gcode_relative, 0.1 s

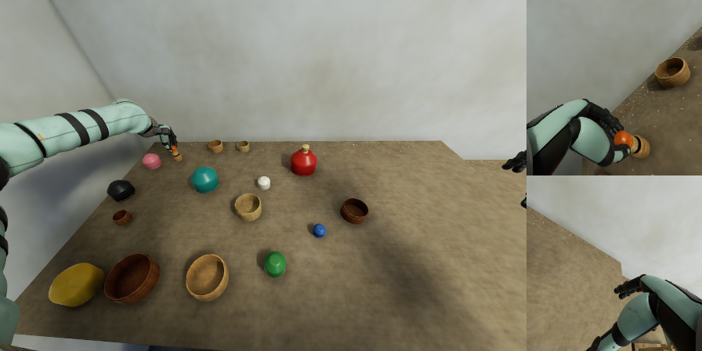R 478 -354 201, 0 1 -100, 93 -38 0, 81, tips 13 -10 103, 18 89 104, 3 89 105. L 657 486 63, 3 2 -100, -97 -25 -3, 17, tips 13 -24 104, 20 -54 105, 5 -53 105. Base. Head 12 32. Camera 193 19 435, 69 18 -70, 20 -98 -4

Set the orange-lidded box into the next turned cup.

T2 G91 G1 X0.2 Y-0.2 Z-6.3 A0.0 B0.0 C0.0 S2.0
